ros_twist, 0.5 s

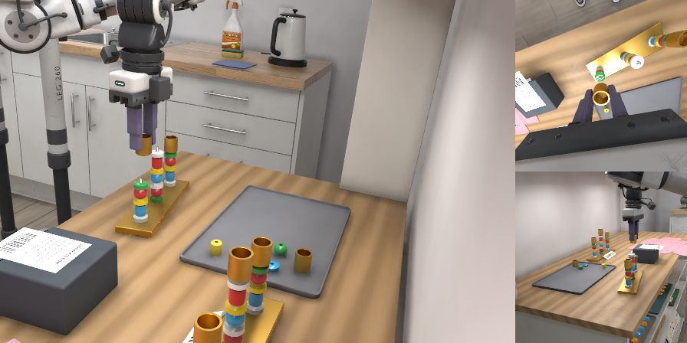R 599 -26 171, 0 1 -100, -13 99 1, 27. Base. Camera 1141 -587 436, -45 81 -37, 85 52 9

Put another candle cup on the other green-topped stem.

twist: {linear: {x: -0.005, y: -0.004, z: 0.002}, angular: {x: 0.00, y: 0.00, z: 0.19}}
gripper: {position: 0.017}
cmd_vel: {linear: {x: 0.000, y: 0.000}, angular: {z: 0.000}}
